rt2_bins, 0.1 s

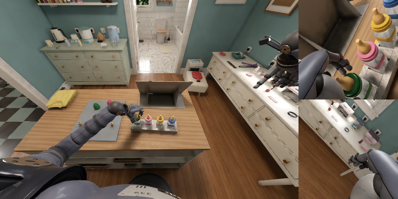R 604 -453 405, 0 0 -100, 43 -90 0, 96, tips 15 -12 123, 21 106 124, 4 106 125, -13 107 122, -28 104 102. L 469 173 123, 0 -1 -100, -89 47 -1, 55, tips 15 -12 124, 24 -82 125, 6 -82 125, -10 -40 65, -22 -39 58. Base. Camera 128 16 706, 66 14 -74, 20 -98 0

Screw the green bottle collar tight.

0 128 128 128 128 128 128 0 128 128 128 128 128 128 128 128 128 128 128 128 128 128 128 128 128 128 128 127 167 108 128 128 128 128 128 128 128 128 128 128 128 129 128 128 128 128 128 128
